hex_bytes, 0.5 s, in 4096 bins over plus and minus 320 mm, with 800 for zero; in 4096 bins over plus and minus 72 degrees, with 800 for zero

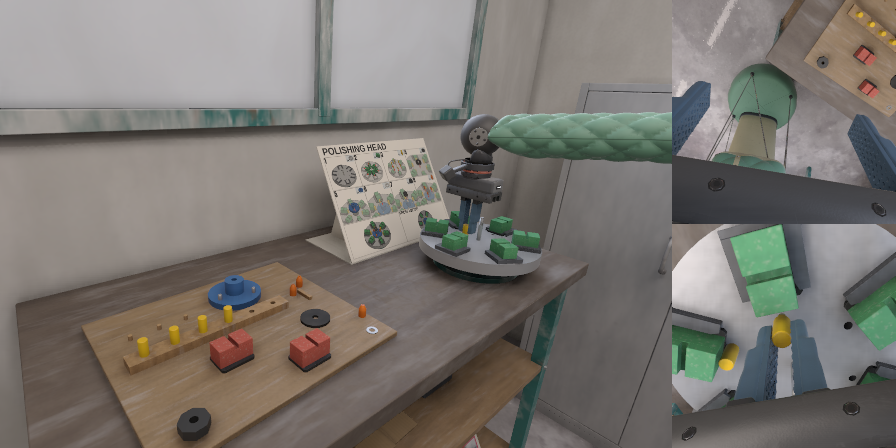R 316 290 831, 0 100 0, -63 0 78, 13. L -283 -130 252, 0 100 0, 46 0 89, 110. Camera 401, 1 33 94, 100 -4 0

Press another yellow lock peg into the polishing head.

8157FF8148008007FFF0C7FC7FC7FE8008007FF000
